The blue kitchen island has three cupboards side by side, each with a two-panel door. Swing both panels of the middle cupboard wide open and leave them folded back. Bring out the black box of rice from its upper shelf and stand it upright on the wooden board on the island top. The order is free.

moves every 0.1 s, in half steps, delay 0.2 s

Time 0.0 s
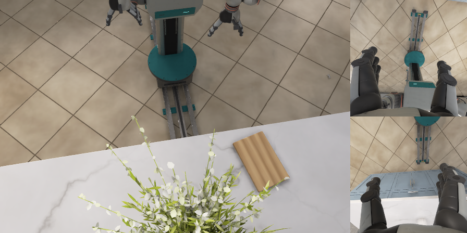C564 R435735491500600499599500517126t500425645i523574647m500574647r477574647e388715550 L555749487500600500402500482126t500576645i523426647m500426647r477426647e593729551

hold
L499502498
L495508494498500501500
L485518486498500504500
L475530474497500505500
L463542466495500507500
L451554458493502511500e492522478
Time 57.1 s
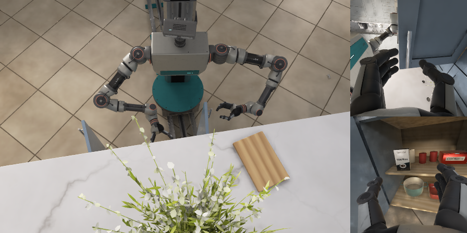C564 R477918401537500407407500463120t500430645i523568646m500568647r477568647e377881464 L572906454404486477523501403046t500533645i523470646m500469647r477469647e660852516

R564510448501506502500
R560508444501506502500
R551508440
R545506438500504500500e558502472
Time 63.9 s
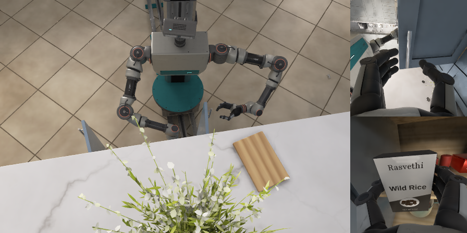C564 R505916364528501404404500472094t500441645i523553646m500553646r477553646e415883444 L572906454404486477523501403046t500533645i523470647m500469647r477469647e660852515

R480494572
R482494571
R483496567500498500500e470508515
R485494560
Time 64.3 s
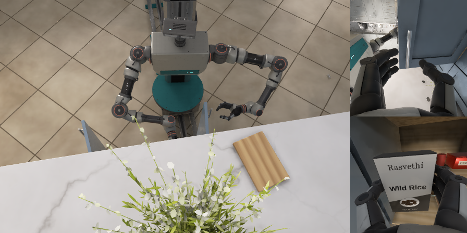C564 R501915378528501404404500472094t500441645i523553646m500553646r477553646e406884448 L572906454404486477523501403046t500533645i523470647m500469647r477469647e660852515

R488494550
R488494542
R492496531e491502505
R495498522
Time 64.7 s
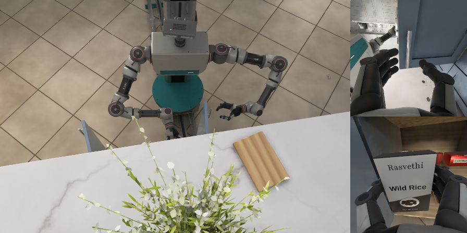C564 R497914393529502404404500471094t500441645i523553646m500553646r477553646e400886451 L572906454404486477523501403046t500533645i523470647m500469647r477469647e660852515

R499498511
hold
hold
hold
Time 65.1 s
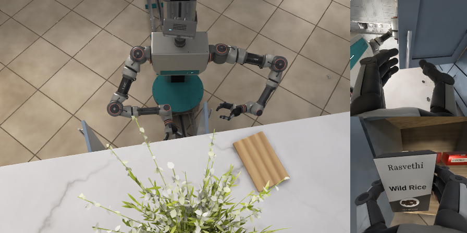C564 R496914398529501404404500471094t500441645i523553646m500553646r477553646e399886452 L572906454404486477523501403046t500533645i523470647m500469647r477469647e660852516

R500494500 L500496500
R500488500e500488500 L500488500e500488500
R500480500e502478499 L500480500e500478497
R500474500e502472499 L500474500e499472496
R500468500e500468500 L500468500e500468500
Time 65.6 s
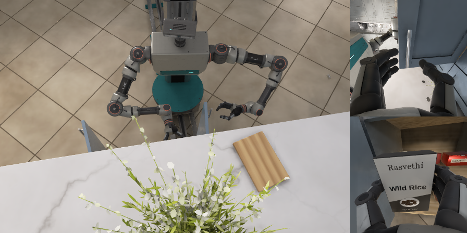C564 R496913398529501404404500471094t500441645i523553646m500553646r477553646e399885452 L572905454404486477523501403046t500533645i523470646m500469647r477469647e660851516

R500460500e500462500 L498462501e500464503
R501452502e500458500 L498456501e501460507
R500446500e499454498 L500448500e502456509
R500454500e499456498 L501454502e501458504
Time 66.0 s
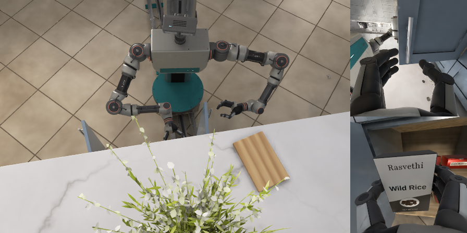C564 R496905398529501404404500471094t500441645i523553646m500553646r477553646e399878452 L572898454404486477523501403046t500533645i523470647m500469647r477469647e660844516

R500460500e500460500 L500460500e500460500
R500458500e500460500 L502460499e500460500
R500460500e500462500 L502460499e500460500
R500464500e500464500 L500464500e499462498
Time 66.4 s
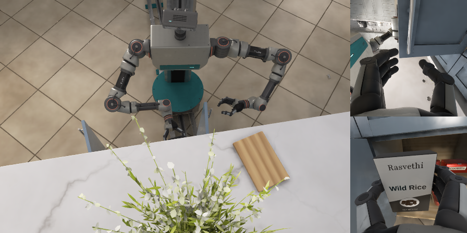C564 R496895398529501404404500471094t500441645i523553646m500553646r477553646e399868451 L572888454404486477523501403046t500533645i523470647m500469647r477469647e660835517

R500466500e500464500 L500466500e500464497
R500464500e500464500 L500466500e500464500
R500462500e500464500 L500464500e500464500
R500462500e500462500 L500462500e500464500
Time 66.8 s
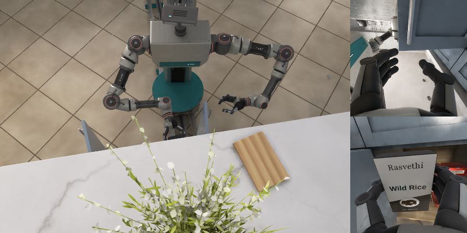C564 R496887398529501404404500471094t500441645i523553646m500553646r477553646e398860451 L572879454404486477523501403046t500533645i523470646m500469647r477469647e660826517

R500462500e500462500 L498462501e500462500
R501462502e500462500 L500462503e500462500
R501460502e500462500 L500462500e500462500
R500460500e500460500 L500462500e499462498
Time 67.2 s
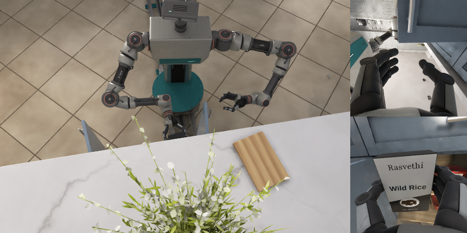C564 R496880398529501404404500471094t500441645i523553646m500553646r477553646e398852451 L572872454404486477523501403046t500533645i523470647m500469647r477469647e660818517

R500458500e500458500 L500460500e500458500
R498454501e500456500 L500456500e501456502
R498456501e500458500 L500458500e500458500
R500462500e500460500 L500460500e499460498
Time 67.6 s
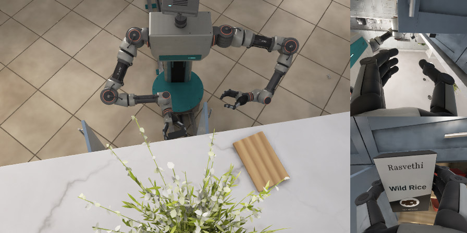C564 R496870398529501404404500471094t500441645i523553646m500553646r477553646e399843451 L572862454404486477523501403046t500533645i523470647m500469647r477469647e660810517

R500460500e500460500 L500460500e500458500
R500460500e500460500 L500460500e500460500
R500458500e500460500 L500460500e500460500
R500458500e500460500 L501460502e500458500
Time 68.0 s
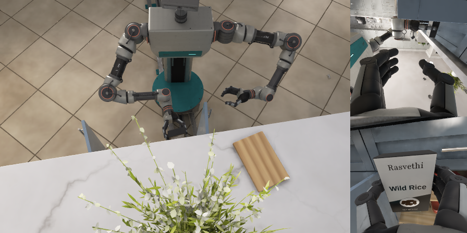C564 R496861398529501404404500471094t500441645i523553646m500553646r477553646e398834451 L572853454404486477524501403046t500533645i523470647m500469647r477469647e660800517

R500458500e500460500 L500458500e500460500
R500458500e500460500 L500460500e500460500
R500460500e500460500 L501462502e499460498
R500460500e500460500 L500460500e500460500
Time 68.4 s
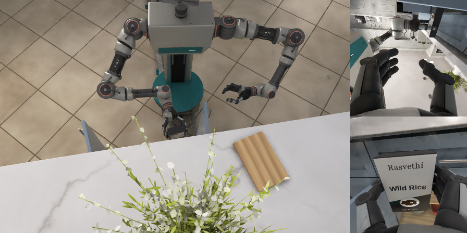C564 R496852398529501404404500471094t500441645i523553646m500553646r477553646e398825451 L572844454404486477523501403046t500533645i523470646m500469647r477469647e660791517

R501460502e500460500 L500460500e500460500
R501458502e500458500 L500460500e500460500
R500456500e500456500 L500456500e500458500
R500458500e500458500 L498458501e500456497
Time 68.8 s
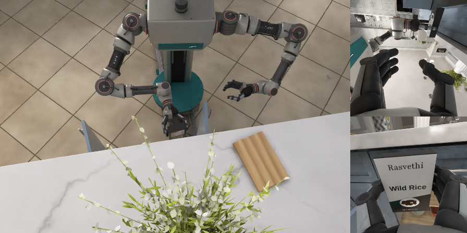C564 R496843398529501404404500471094t500441645i523553646m500553646r477553646e398816451 L572835454404486477523501403046t500533645i523470647m500469647r477469647e660783517

R500464500e500462500 L498464501e499458493
R500470500e501466502 L500472500e499464490
R500478500e501474502 L500480500e499474493
R501486502 L500488500
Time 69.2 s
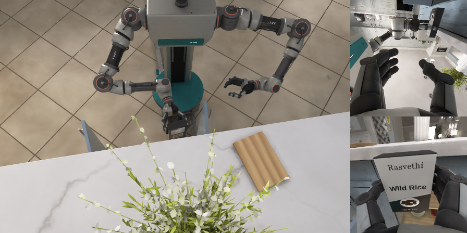C564 R496834398529501404404500471094t500441645i523553646m500553646r477553646e399807451 L572827454404486477524501403046t500533645i523470646m500469647r477469647e660773516

L500494500
R500496500
hold
hold
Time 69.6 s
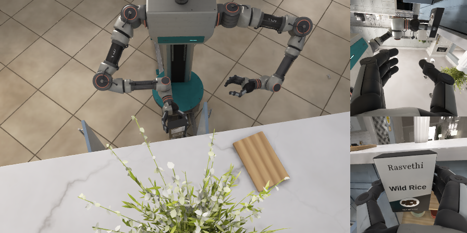C564 R496832398529501404404500471094t500441645i523553646m500553646r477553646e399804452 L572824454404486477523501403046t500533645i523470647m500469647r477469647e660770516

hold
R500492500e500490500 L500494500e500490497
R500482500e500480500 L500484500e500480497
R500472500e500472500 L501472502e500470497
R498464501e500466500 L501464502e500464503
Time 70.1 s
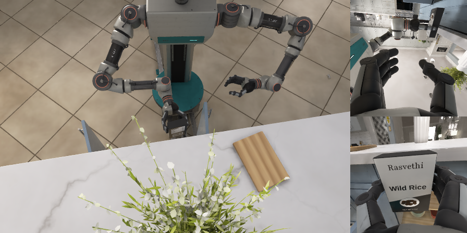C564 R496831398529501404404500471094t500441645i523553646m500553646r477553646e399803452 L572823454404486477523501403046t500533645i523470646m500469647r477469647e660769516

R500452500e499458498 L500454500e501460507
R500450500e499456498 L498452501e502460509
R501452502e499458498 L500452500e501460507
R500460500e500462500 L500460500e501462502
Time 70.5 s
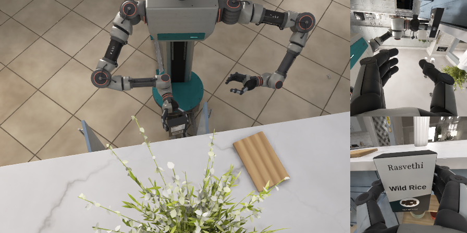C564 R496824398529501404404500471094t500441645i523553646m500553646r477553646e399796451 L572817454404486477524501403046t500533645i523470647m500469647r477469647e660762516

R500462500e500462500 L500462500e500462500
R500462500e500462500 L500464500e499462498
R500460500e500460500 L500462500e500462500
R500460500e500460500 L500462500e499460498
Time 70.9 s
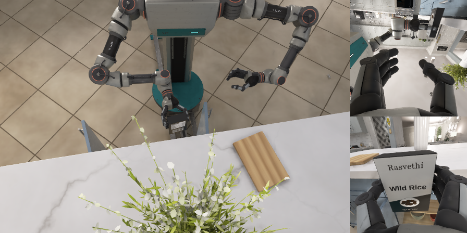C564 R496815398529501404404500471094t500441645i523553646m500553646r477553646e398787451 L572807454404486477523501403046t500533645i523470646m500469647r477469647e660753517

R500458500e500460500 L501460502e500458500
R501462502e500462500 L500460500e500460500
R498460501e500460500 L500460500e500462500
R498458501e500460500 L500460500e500460500
